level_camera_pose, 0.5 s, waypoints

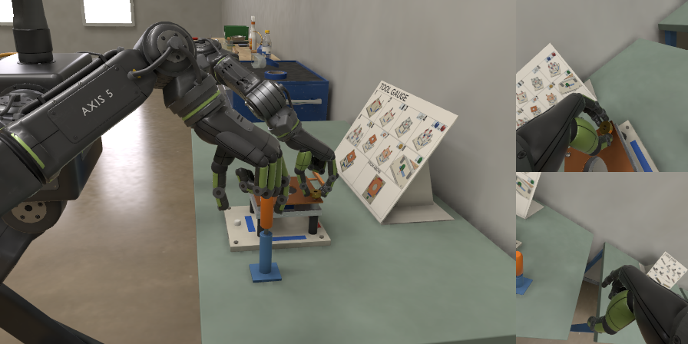R -4 270 555, 1 100 0, 99 -1 -12, 41, tips 15 9 124, 15 85 126, 7 44 74, -10 40 66, -22 39 60. L 131 399 889, 3 100 -5, -99 2 -14, 20, tips 16 -28 124, 24 -63 125, 5 -62 125, -10 -43 56, -22 -42 51. Base. Camera 517, 1 37 93, 100 -2 0
R499567389501600500599499488041t500500500i500500500m500500500r500500500l500500500 L533600472503600495401502486020t500500500i500500500m500500500r500500500l500500500 B500500500

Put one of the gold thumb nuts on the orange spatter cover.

R499567389501600500599499488040t499500500i499499500l500500499 L533600472503600495401502486036t500508500i500491500m500491500r500501503l500501503
